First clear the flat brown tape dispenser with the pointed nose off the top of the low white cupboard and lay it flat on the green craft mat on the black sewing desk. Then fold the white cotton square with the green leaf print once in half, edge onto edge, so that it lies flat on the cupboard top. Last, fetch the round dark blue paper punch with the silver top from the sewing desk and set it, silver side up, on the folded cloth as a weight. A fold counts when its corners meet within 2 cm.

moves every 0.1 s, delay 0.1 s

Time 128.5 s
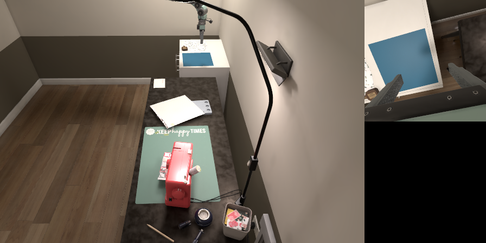C541 R545731799500600500501500400110e498642825

hold
R499504505500496500500e504495508
R498511513500491500500e506494517
R497517523500486500500e507495524
R493525531500479500500e506500530
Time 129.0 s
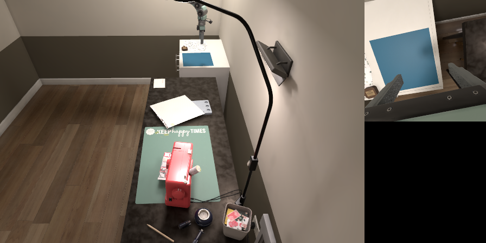C541 R544735803500600500509500400110e499641828

R494530539499473500500e507498532
R490533544499470500500e506496530
R488530546500470500500e505493524
R486525548500471500500
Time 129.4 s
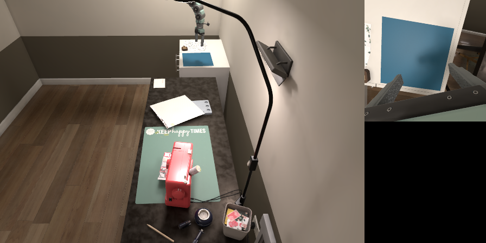C541 R540747819500600500546500411110e501640839

R482521547500473500500e499493526
R478515549500475500500e493497532
R477510550500478500500e489497534
R474506548500480501500e484497534
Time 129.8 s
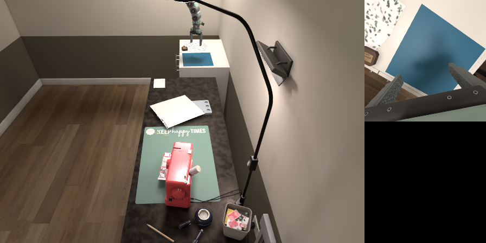C541 R533755840501600500576499436110e501638850

R474504547500480501500e480499534
R472504548500480502500e479498531
R478505536500485502500
R491502517
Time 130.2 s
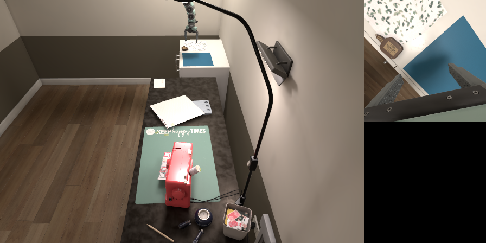C541 R521757860500600500592500460110e493637864

hold
R500499499500500500500
hold
hold
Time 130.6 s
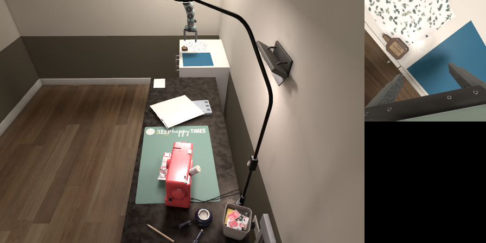C541 R520757862500600500593500463110e491637866

hold
hold
B499501500
B491505500
B477512500
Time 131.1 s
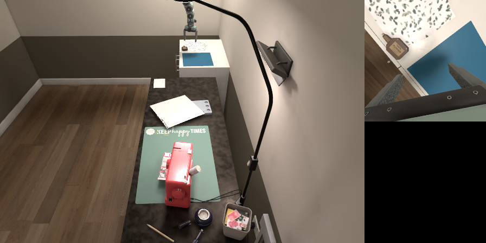C541 R520757862500600500593500463110e491637866

B464519500
B457523500
B458522500
B466518500
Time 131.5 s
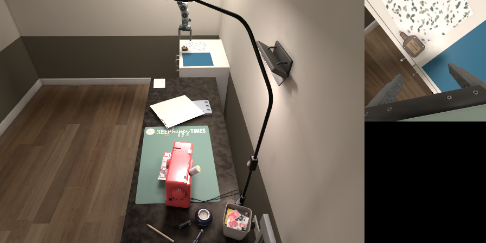C541 R504757870500600500593500463110e478637873

B479511500
hold
hold
hold
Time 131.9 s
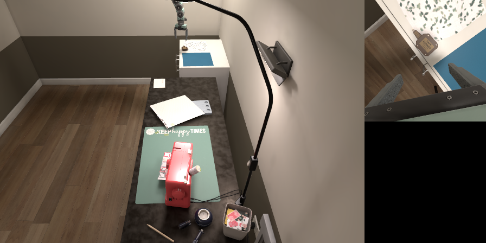C541 R496757874500600500593500463110e467637879

hold
hold
hold
R506510506500492500500
R511521512500484500500e518516514
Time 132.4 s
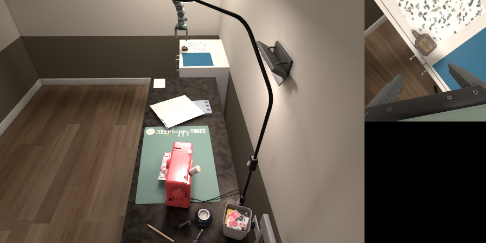C541 R497757874500600500593500463110e468637878

R514530518500477500500e518528525
R516536523500473500500e513537533
R517533521500475499500e507538530
R512527519500479499500e500533526
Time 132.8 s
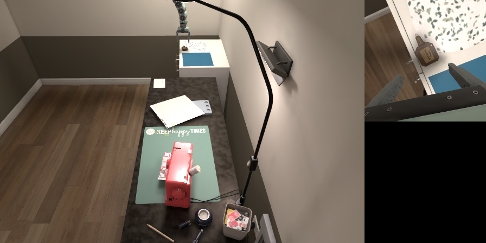C541 R503769880499600500600501492110e475647887

R509515510500488498500e497520515
hold
R501500500500499499500
hold
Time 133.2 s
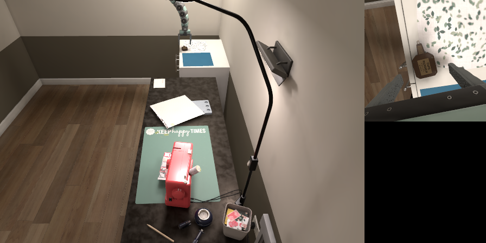C541 R506776885500600500599500511110e475657894

hold
hold
Re494505507
Re490511509
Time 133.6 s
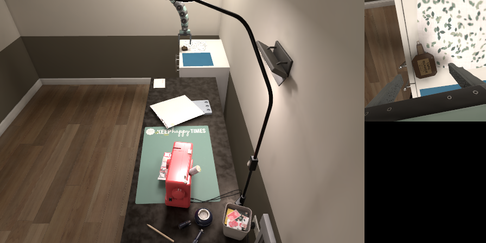C541 R506776885500600500599500512110e475657894

Re489513510
Re487515511
R500500500500500500500e484518513
Re485518511
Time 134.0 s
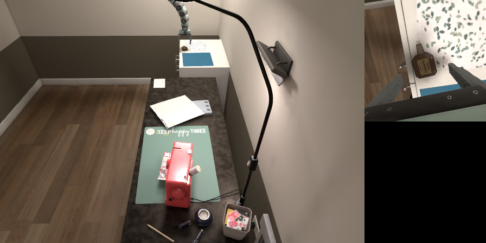C541 R506776885500600500599500511110e472661898

Re486517507
R501501501e486517505
Re486518502
Re486517500
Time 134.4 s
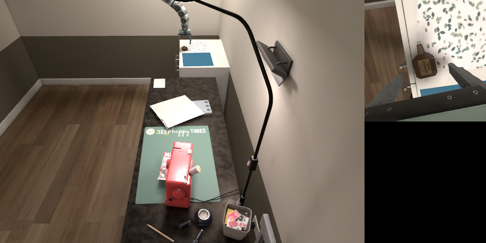C541 R506776885499600500599500511110e465668901

Re487517498
Re487516495
Re487516492
R501500499e488515489
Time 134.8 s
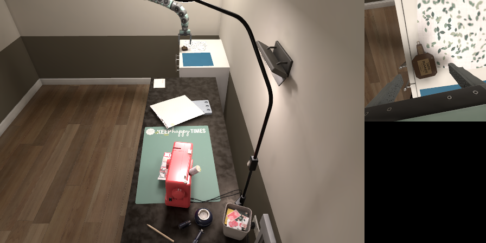C541 R506776885500600500599500512110e460675900

R500500500e488515486
Re490515483
Re490515481
Re493514481
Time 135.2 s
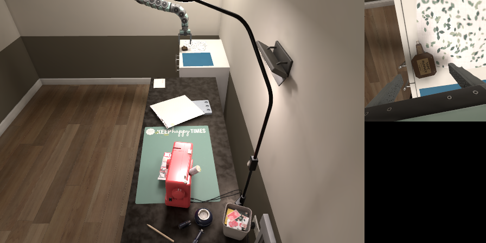C541 R506776885500600499599500512110e456681894

Re493512482
R500501501e494512483
Re496512485
Re497511487
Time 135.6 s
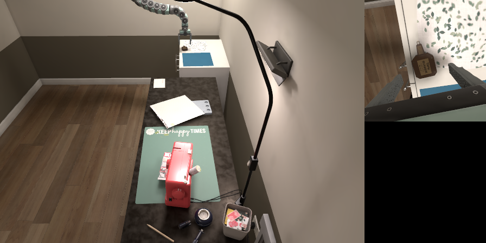C541 R506776886500600499599500512110e453687887

R500500500
Re499506494
hold
hold
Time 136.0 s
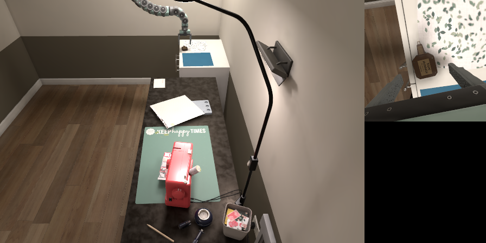C541 R506776885500600500599500511110e452690884

hold
hold
R499510503500499500476
R499520505
